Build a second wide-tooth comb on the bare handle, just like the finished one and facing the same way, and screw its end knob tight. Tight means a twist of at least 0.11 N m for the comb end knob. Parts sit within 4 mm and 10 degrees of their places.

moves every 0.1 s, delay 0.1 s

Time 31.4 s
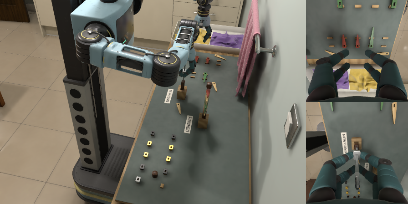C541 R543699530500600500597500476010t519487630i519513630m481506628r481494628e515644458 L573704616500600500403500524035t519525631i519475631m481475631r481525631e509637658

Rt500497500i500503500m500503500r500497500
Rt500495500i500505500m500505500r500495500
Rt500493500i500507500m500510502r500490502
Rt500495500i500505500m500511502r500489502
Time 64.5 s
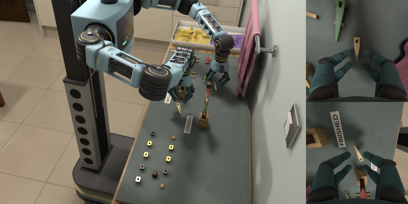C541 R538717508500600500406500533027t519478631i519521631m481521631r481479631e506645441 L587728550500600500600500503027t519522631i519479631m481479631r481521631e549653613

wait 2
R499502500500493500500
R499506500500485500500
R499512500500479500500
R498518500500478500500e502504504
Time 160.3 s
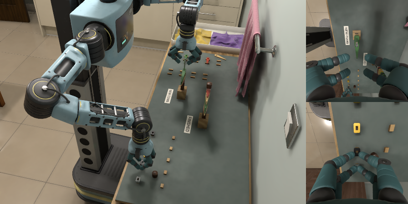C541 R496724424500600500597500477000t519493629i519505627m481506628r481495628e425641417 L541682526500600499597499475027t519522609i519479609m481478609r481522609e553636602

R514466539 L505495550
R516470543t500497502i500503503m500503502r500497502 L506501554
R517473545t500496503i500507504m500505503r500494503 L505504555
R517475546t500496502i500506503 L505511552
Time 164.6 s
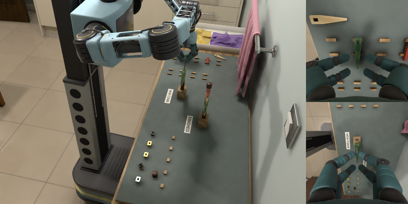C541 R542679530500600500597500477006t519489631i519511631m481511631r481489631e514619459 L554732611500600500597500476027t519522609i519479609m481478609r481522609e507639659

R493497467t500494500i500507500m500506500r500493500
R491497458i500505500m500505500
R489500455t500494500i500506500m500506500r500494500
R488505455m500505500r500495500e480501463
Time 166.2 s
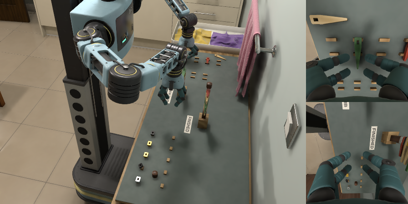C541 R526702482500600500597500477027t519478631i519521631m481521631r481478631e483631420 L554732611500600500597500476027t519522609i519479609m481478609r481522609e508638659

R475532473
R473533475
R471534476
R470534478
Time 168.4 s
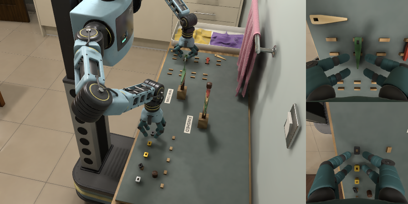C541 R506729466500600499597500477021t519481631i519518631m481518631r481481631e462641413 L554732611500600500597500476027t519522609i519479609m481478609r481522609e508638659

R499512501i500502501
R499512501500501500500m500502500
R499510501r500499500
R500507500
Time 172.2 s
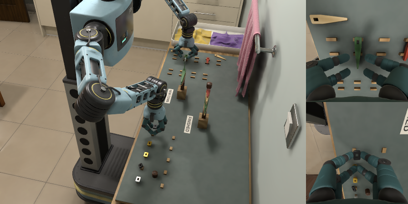C541 R509725468500600499597500476010t519487630i519513631m481506628r481495628e465640414 L554732611500600500597500476027t519522609i519479609m481478609r481522609e508638659

R528467525e536486511
R528469529
R526470530
R525470530
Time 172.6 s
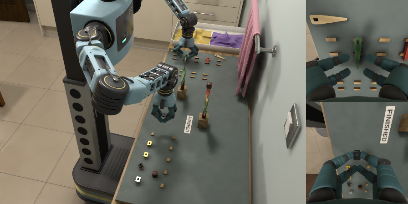C541 R519714475500600499597500476010t519487630i519513631m481506628r481495628e476636417 L554732611500600500597500476027t519522609i519479609m481478609r481522609e508638659

R522468530501501499500
R518465530e528483520
R514463529
R512460528500500500500
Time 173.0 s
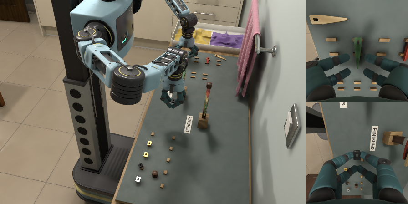C541 R528703485500600499597500475010t519487630i519513631m481506628r481495628e487632423 L554732611500600500597500476027t519522609i519479609m481478609r481522609e508638659

R511459527
R510458527
R508460528
R508464530
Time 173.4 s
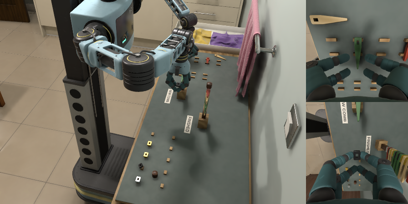C541 R533689495500600499597500475010t519487630i519513631m481506628r481495628e495625429 L554732611500600500597500476027t519522609i519479609m481478609r481522609e507639659

R508469533
R510478538e522486532
R511487543
R511494550
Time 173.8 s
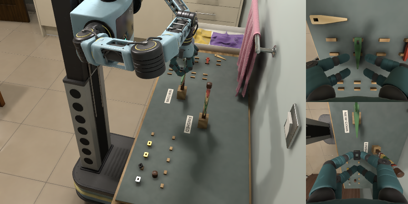C541 R536678506500600499597500475010t519487630i519513631m481506628r481495628e502620438 L554732611500600500597500476027t519522609i519479609m481478609r481522609e507639659

R511499553
R508503547
R506505536
R503506523
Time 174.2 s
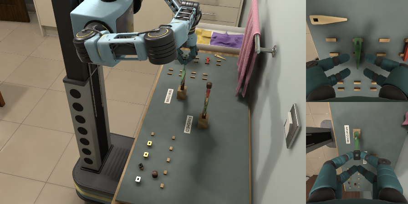C541 R541677523499600499597500475010t519487630i519513631m481506628r481495628e511619453 L554732611500600500597500476027t519522609i519479609m481478609r481522609e507639659

R501507514
hold
R500503502
Rt500511496i500478489
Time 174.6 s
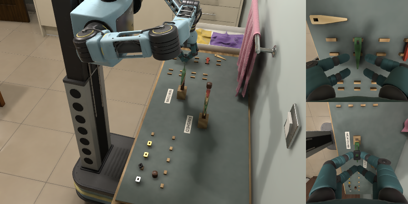C541 R542679530500600499597500475010t519487630i519513631m481506628r481495628e514620459 L554732611500600500597500476027t519522609i519479609m481478609r481522609e507639659

hold
hold
hold
hold
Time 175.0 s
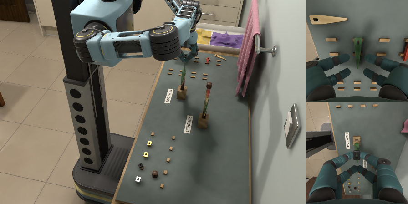C541 R543680530500600499597500475010t519486631i519512631m481506628r481495628e514620459 L554732611500600500597500476027t519522609i519479609m481478609r481522609e507639659

R498499499
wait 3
R499500498500499500500
R499501497500498500500
R498502497
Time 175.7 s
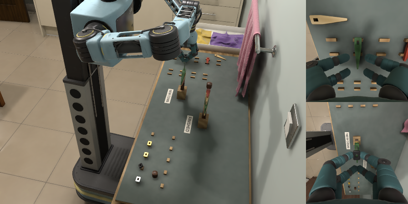C541 R542680530500600499597500476010t519486631i519512631m481506628r481495628e514620459 L554732611500600500597500476027t519522609i519479609m481478609r481522609e507639659

R498503498
R498505499
R499506499e500499501
R499507499
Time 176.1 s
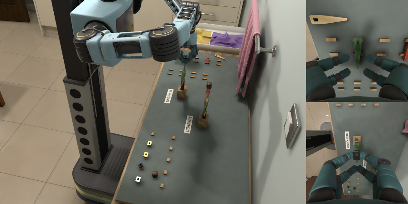C541 R542681530500600499597500477010t519486631i519512631m481506628r481495628e514621459 L554732611500600500597500476027t519522609i519479609m481478609r481522609e507639659

R499506499
R498507499
R498507499
R499505500
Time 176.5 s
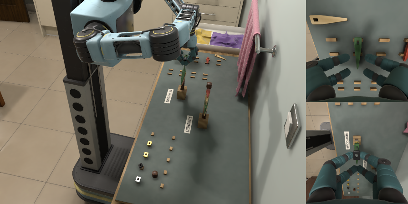C541 R542684529500600499597500477010t519486631i519512631m481506628r481495628e514621459 L554732611500600500597500476027t519522609i519479609m481478609r481522609e507639659

hold
hold
hold
hold
R498504499 L499503499
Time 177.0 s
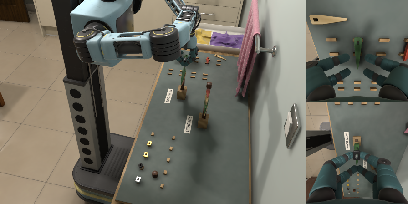C541 R542685530500600499597500477010t519486631i519512631m481506628r481495628e514621459 L554732611500600500597500476027t519522609i519479609m481478609r481522609e507639659

R498508499 L500507499
R498512499 L500511499
R498514499 L501513499
R498516499 L500514499
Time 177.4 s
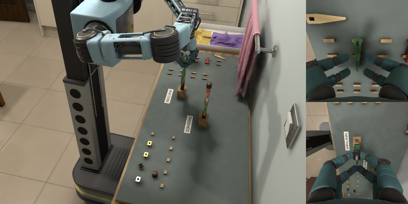C541 R542687530500600499597500477010t519486631i519512631m481506628r481495628e515622459 L554735611500600500597500476027t519522609i519479609m481478609r481522609e508640658

R498516499 L500513499
R498516499 L500511500
R498516499 L500508500
R498513499 L499504500
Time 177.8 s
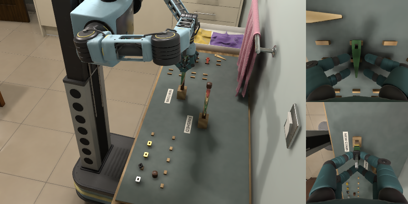C541 R542693530500600499597500477010t519486631i519512631m481506628r481495628e515625459 L555739611500600500597500476027t519522609i519479609m481478609r481522609e511641657

R498508500
R498504500
hold
hold
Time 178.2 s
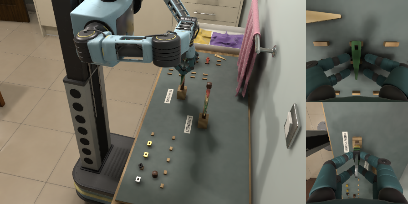C541 R542696530500600499597500477010t519486631i519512631m481506628r481495628e515627459 L555740611500600500597500476027t519522609i519479609m481478609r481522609e511642657

Lt500495500i500505500m500505500r500495500
hold
Lt500495500i500505500m500505500r500495500
Lt500495500i500505500m500505500r500495500
Lt500495500i500505500m500505500r500495500
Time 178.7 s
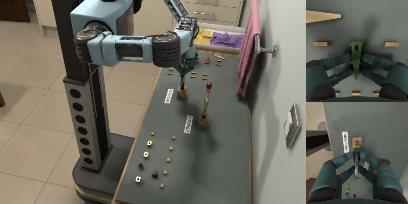C541 R542696530500600499597500477010t519486631i519512631m481506628r481495628e515627459 L555740611500600500597500476018t519517609i519483609m481483609r481517609e511642657

Lt500495500i500505500m500505500r500495500
Lt500499500i500501500m500505500r500495500
Lt500501500i500500499m500505500r500495500
Rt500509497i500484493m500492497r500508496 Lm500505500r500495500
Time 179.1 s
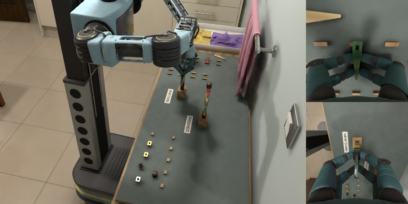C541 R542696530500600499597500477010t519486631i519512631m481506628r481495628e515627459 L555740611500600500597500476011t519513610i519486610m481488609r481512609e511642657

Rt500503499i500494498m500497499r500503499 Lt500499499i500502498m500501499r500499499
Rt500499500i500501500m500501500r500499500 Lt500496498i500506497m500503497r500496497
Rt500497500i500503500m500503500r500497500 Lt500493496i500509495m500507494r500493494
Rt500495500i500505500m500505500r500495500 Lt500493495i500510493m500509492r500491492
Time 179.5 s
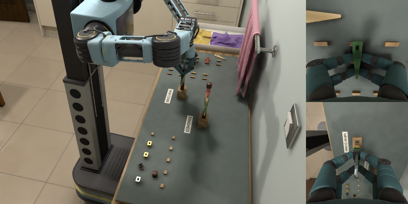C541 R542696530500600499597500477012t519485631i519513631m481507628r481494628e515627459 L555740611500600500597500476011t519514609i519486609m481490609r481510610e511642657

Rt500492500i500508500m500510502r500489502 Li500509494m500509493
Rt500495500m500510502r500489502 Lt500494496m500508494r500492494
Rt500498500i500504500m500509502r500490502
hold
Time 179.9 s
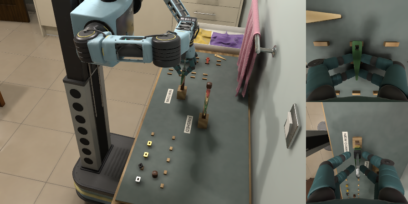C541 R542696530500600499597500477026t519478631i519520631m481515630r481485630e515627459 L555740611500600500597500476009t519512608i519487609m481491608r481509608e511642657

Rm500504501
hold
hold
R497497491r500499500 L499496500
R496495482 L499492500
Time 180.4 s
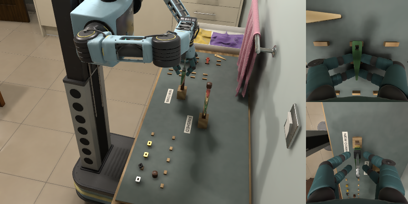C541 R542696530500600499597500477027t519478631i519522631m481521631r481480631e515627459 L555740611500600500597500476009t519512608i519487609m481491608r481509608e511642657

R493492470 L499486499
R490491462e485492467 L499480498
R489493458 L499475499
R488498458500500500500 L499472499
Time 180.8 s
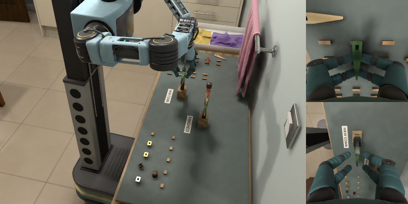C541 R540694522500600500597500477027t519478631i519522631m481521631r481479631e512626451 L555736611500600500597500476009t519512608i519487609m481491608r481509608e510640658

R487505459 L499468497
R485512461 L499464493
R484517462 L497462483
R482521462 L495464473
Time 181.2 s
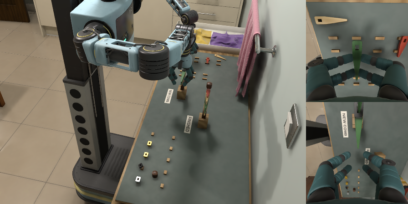C541 R536695508501600500597499477027t519478631i519522631m481521631r481479631e504625439 L555726610500600500597500476009t519512608i519487609m481491608r481509608e506637659

R481523463e476507473 L494467465
R481525464 L494469461
R482524464 L494470460
R483523464 L494470460
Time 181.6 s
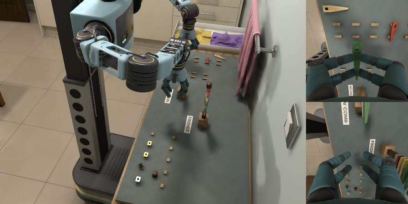C541 R529703495501600500597499477027t519478631i519522631m481521631r481479631e496628429 L553714600500600500597500476009t519512608i519487609m481491608r481509608e508637658

R482522464 L495469460
R482520463 L495468460e532503485
R481517462 L495468460
R480515461 L495469460
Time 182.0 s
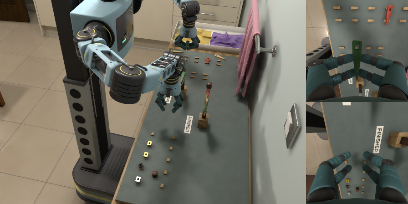C541 R523711483500600500597500477027t519478631i519522631m481521631r481479631e485632421 L551704587500600500597500476009t519512608i519487609m481491608r481509608e517639654

R479512461 L494470460
R478509460 L493470460e536496474
R477509458 L493470460
R476510457 L493471460
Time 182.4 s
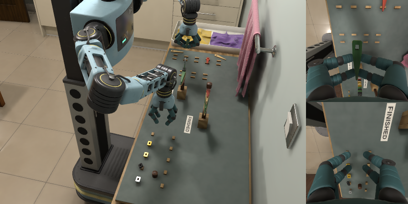C541 R516715470500600500597500477027t519478631i519522631m481521631r481479631e469635415 L549693573500600500597500476009t519512608i519487609m481491608r481509608e529639646

R475513461 L493473459
R476516466 L492476459
R479518475 L492482457
R483519484 L492489456
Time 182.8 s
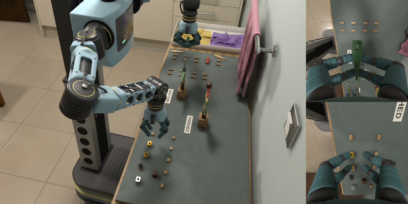C541 R508720456500600500597500477027t519478631i519522631m481521631r481479631e451638412 L547683559500600500597500476009t519512608i519487609m481491608r481509608e540637634

R487517491 L492494455
R490513494 L492498453
L492501450e519497450
R496503499 L492503449
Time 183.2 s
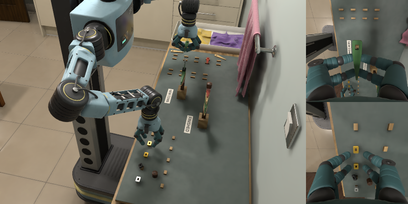C541 R503726452500600500597500477027t519478631i519522631m481521631r481479631e445639412 L544681543500600501597500476009t519512608i519487609m481491608r481509608e549636618

L493505457
L495506468
L497508480
L498510488
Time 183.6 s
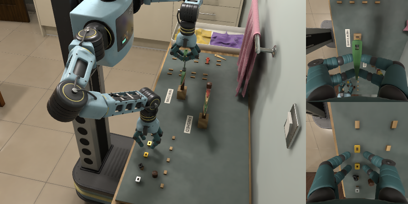C541 R502727451500600500597500477027t519478631i519522631m481521631r481479631e445639412 L541682528500600501597500476009t519512608i519487609m481491608r481509608e553635602

hold
hold
L499501500
hold
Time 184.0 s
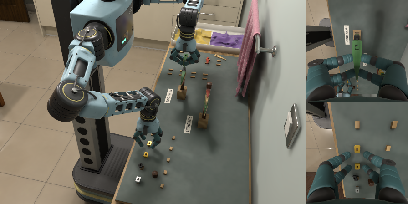C541 R502727451500600500597500477027t519478631i519522631m481521631r481479631e445639412 L541685524500600500597500476009t519512608i519487609m481491608r481509608e553636599

hold
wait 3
R500499502 L500500503
R500499503 L500500504
hold
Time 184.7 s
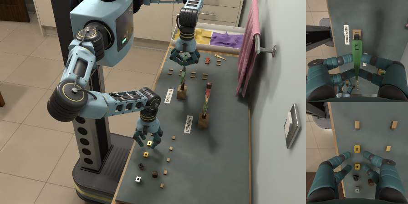C541 R502727451500600500597500477027t519478631i519522631m481521631r481479631e445639412 L541685524500600500597500476009t519512608i519487609m481491608r481509608e553637599

hold
L499499501
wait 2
L499501501
hold
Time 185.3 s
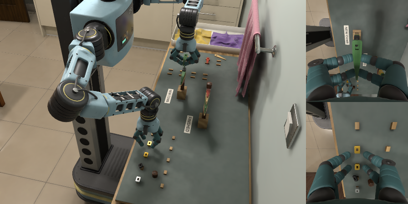C541 R502727452500600500597500477027t519478631i519522631m481521631r481479631e445639412 L541685525500600500597500476009t519512608i519487609m481491608r481509608e553637600

L498503502
L498504501
L499505501
L499505501
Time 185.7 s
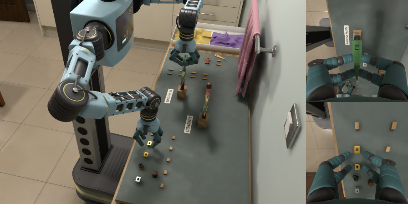C541 R502727452500600500597500477027t519478631i519522631m481521631r481479631e445639412 L541686525500600500597500476009t519512608i519487609m481491608r481509608e553637600

L499506501
L499507501
L500507501
L500508501
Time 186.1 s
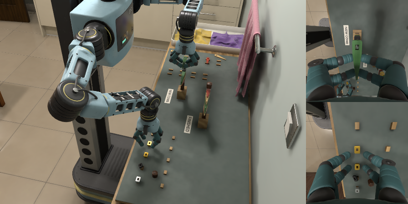C541 R502727452500600500597500477027t519478631i519522631m481521631r481479631e445639412 L541688525500600500597500476009t519512608i519487609m481491608r481509608e553638600

L499508501
L499508501
L499506502
hold
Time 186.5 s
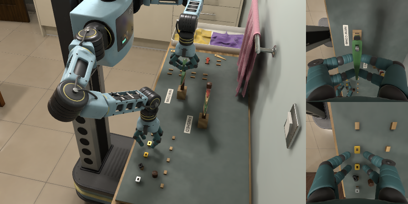C541 R502727452500600500597500477027t519478631i519522631m481521631r481479631e445639412 L541691524500600500597500476009t519512608i519487609m481491608r481509608e553639600

hold
L499500501
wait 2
R500503501t500502500i500496499m500497500r500503500 L499504501
R500507501t500506498i500489497m500490497r500509498 L499508501
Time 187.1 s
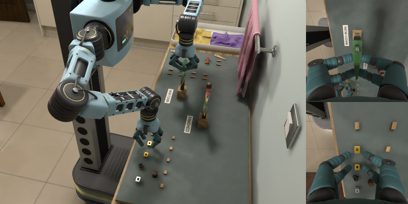C541 R502727452500600500597500477027t519478631i519522631m481521631r481479631e445639412 L541692525500600500597500476009t519512608i519487609m481491608r481509608e553640600

R500511501t500503499i500495499m500496499r500504499e505506500 L499512501
R500513501t500500501i500502501m500502501r500499501 L500514502e500505502
R500513501t500498501 L499516502
R500513501t500498501i500504501m500504501 L499515501
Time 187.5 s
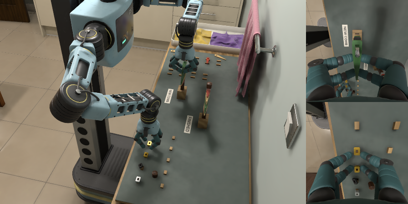C541 R503730452500600500597500477018t519482630i519516630m481516630r481483630e447641412 L541695525500600500597500476009t519512608i519487609m481491608r481509608e553642600

R500511502 L499513501
R500508502r500499500 L500509501
R499504501
L499502501
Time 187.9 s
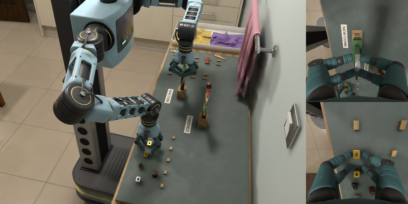C541 R503734452500600500597500477023t519480631i519520631m481520631r481481631e449642412 L541700525500600500597500476009t519512608i519487609m481491608r481509608e553643600

hold
hold
hold
Rt500505500i500495500m500495500r500505500 Lt500497499i500505498m500504497r500496498
Lt500501500i500501500m500499500r500499500
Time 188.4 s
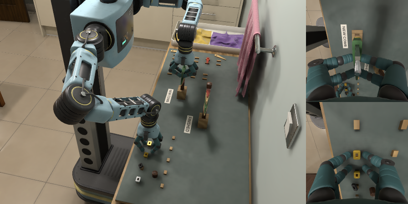C541 R503735452500600500597500477024t519480631i519520631m481520631r481480631e449642412 L541701525500600500597500476009t519512608i519487609m481491608r481509608e553643600

Rt500505500i500495500m500495500r500505500 Lt500502500i500498500m500498500r500502500
Rt500505500i500495500m500495500r500505500 Lt500504500i500496500m500496500r500504500
Ri500495500m500495500r500504500 Lt500509500i500491499m500490500r500512500
Rt500504498i500493497m500494497r500507497 Lt500509500i500491499m500489500r500512500
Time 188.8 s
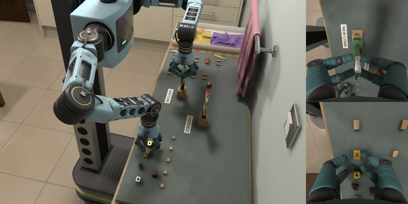C541 R503735452500600500597500477014t519485631i519515631m481515631r481486631e449642412 L541701525500600500597500476013t519515609i519485609m481488608r481511608e553643600

Rt500509495i500485493m500488494r500512494 Lt500505500i500495499m500492500r500508500
Rt500512494i500480490m500484492r500516492 Lt500501500i500499500m500497500
Rm500488494 Lt500499500
Rt500512495m500490495
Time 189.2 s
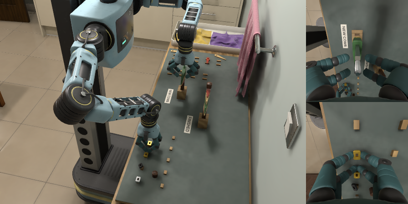C541 R503735452500600500597500477010t519487630i519513631m481506628r481494628e449642412 L541701525500600500597500476028t519522609i519478608m481478608r481521609e553643600

hold
hold
R500497501 L500494501
R500495501 L499487501
R499492501 L499478501
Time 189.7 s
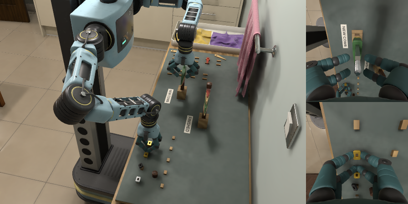C541 R503734452500600500597500477010t519487630i519513631m481506627r481495628e449642412 L541700525500600500597500476027t519522609i519479609m481479608r481521609e553643600

R499490501 L499472501
R498488501 L500467500
R499487502 L499467499
R499490502 L499476500
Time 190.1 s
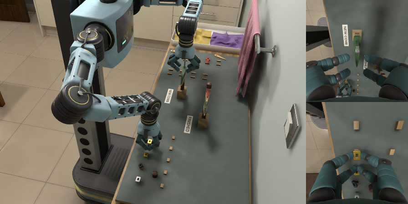C541 R503731452500600500597500477010t519487630i519513631m481506627r481495628e447642412 L541692524500600500597500476027t519522609i519479609m481479608r481521609e553640600

L499487501
hold
hold
hold
